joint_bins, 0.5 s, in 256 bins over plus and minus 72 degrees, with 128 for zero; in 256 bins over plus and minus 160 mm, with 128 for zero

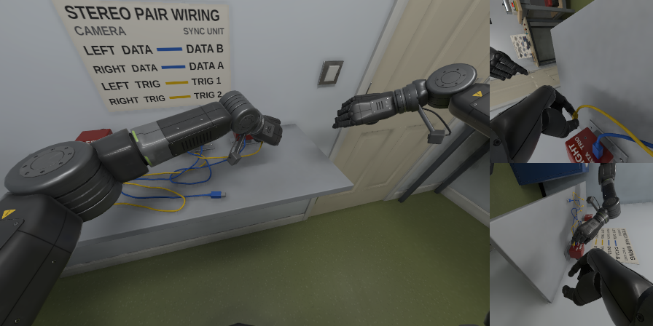R joints 138 79 -120 85 -44 61 72, 528 -441 132, 71 0 -71, 0 100 0, 10, tips 15 29 124, 15 64 125, 6 43 74, -10 40 66, -22 39 60. L joints 99 -5 -85 66 75 -47 -56, 598 -212 68, 78 -9 -61, 30 92 25, 0, tips 15 -37 124, 17 -58 126, 7 -45 63, -10 -43 56, -22 -42 50. Torso joints 230. Base. Camera 129 -26 395, 73 -20 -66, -24 -97 2

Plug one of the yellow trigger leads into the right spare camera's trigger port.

128 128 128 128 128 128 128 26 128 128 128 128 128 128 128 128 128 128 128 128 128 128 128 128 125 123 124 119 126 141 0 128 136 131 126 120 132 128 128 128 128 128 128 128 128 128 129 128 128 128
